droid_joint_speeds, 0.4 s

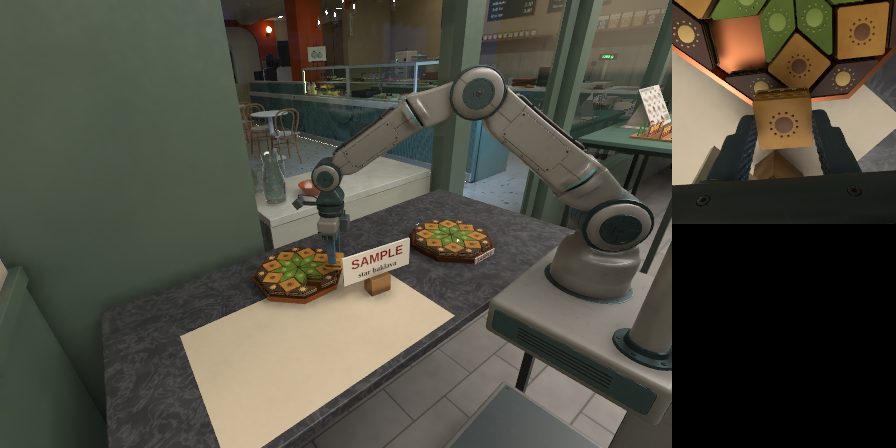R joints -35 43 6 81 -6 56 2, 525 373 955, 0 -1 -100, 65 -76 1, 44. Torso joints 546. Base. Camera -89 812 1415, 72 -53 -44, -61 -79 -6

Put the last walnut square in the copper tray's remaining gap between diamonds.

[-0.14, 0.36, 0.02, -0.59, -0.01, 0.23, 0.06, 0.64, 0.000, 0.000, 0.000, 0.000]
